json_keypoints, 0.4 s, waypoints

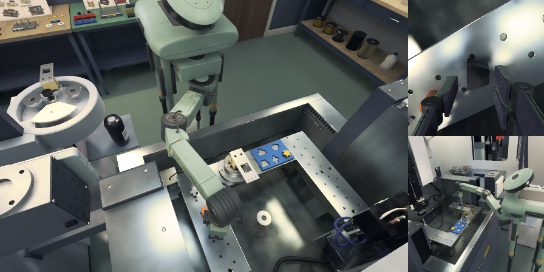R 834 -196 54, 0 0 -100, 87 -49 0, 41. Base. Camera 965 -320 814, -54 25 -80, 39 92 3
{"arm": {"points": [834.4, -195.5, 174.3, 807.3, -181.0, 54.4, 860.8, -210.9, 54.3]}, "base": [0.0, 0.0, 0.000]}

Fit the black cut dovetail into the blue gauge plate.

{"arm": {"points": [837.0, -194.6, 152.5, 810.8, -179.8, 32.3, 864.6, -210.5, 32.8]}}
